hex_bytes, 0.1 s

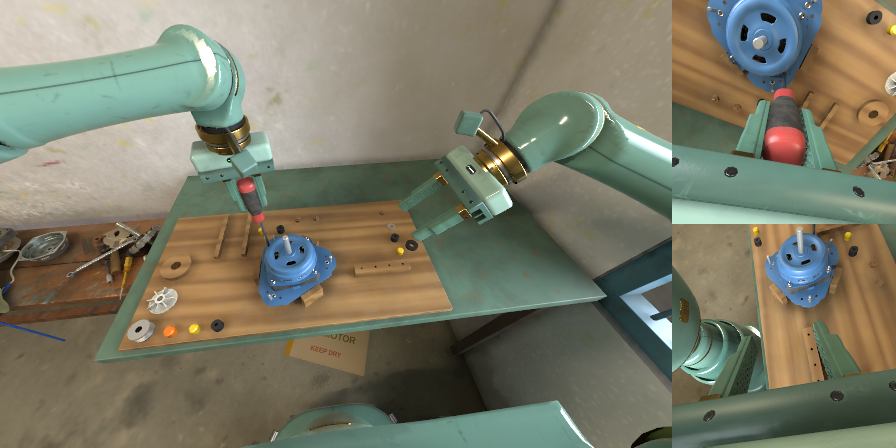R 131 279 256, -70 71 -9, -12 1 99, 58. L -160 293 313, -1 100 1, -95 0 -32, 29. Base. Camera 526, 0 75 66, 100 0 0

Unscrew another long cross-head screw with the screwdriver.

8008008008008008007897FC7FD8007F5807555FF8800800800
